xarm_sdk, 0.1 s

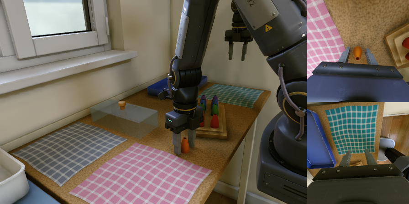R 442 -330 191, 0 0 -100, -99 -14 0, 45. L 357 195 17, 0 0 -100, -18 -98 0, 48. Base. Camera 24 669 397, 64 -67 -37, -73 -68 -4
right.set_servo_cartesian([442.1, -329.8, 191.2, 179.9, -0.2, -81.8])
right.set_gripper_position(345)
left.set_servo_cartesian([357.2, 194.7, 16.7, 180.0, 0.2, -10.1])
left.set_gripper_position(370)
base.move(0.0, 0.0, 0.0)

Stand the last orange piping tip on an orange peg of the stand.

right.set_servo_cartesian([442.3, -329.6, 191.1, 179.9, -0.2, -81.8])
left.set_servo_cartesian([357.6, 194.6, 16.4, 180.0, 0.1, -10.1])
left.set_gripper_position(352)
